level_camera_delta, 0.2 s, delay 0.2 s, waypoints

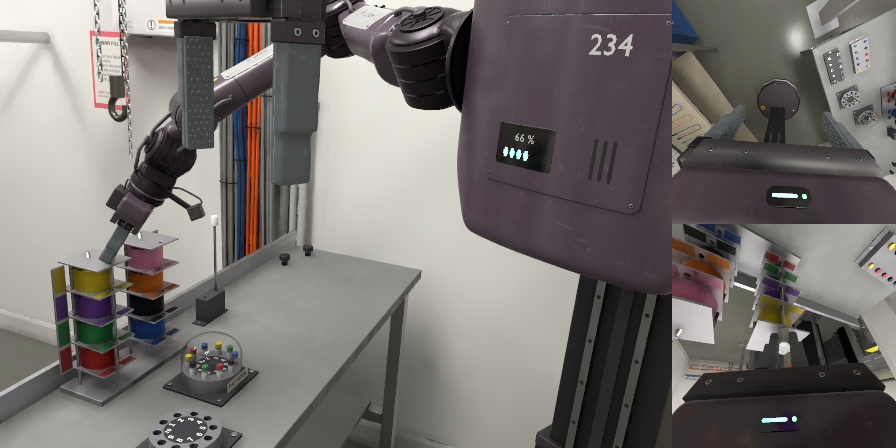R -368 356 935, -51 86 -5, 11 1 -99, 15. L -57 60 359, 0 100 0, -60 0 80, 110. Base. Camera 1424, 2 29 96, 100 -6 0

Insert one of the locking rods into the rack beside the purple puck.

R500504500500500499519 L500500500500500500500 B500500500
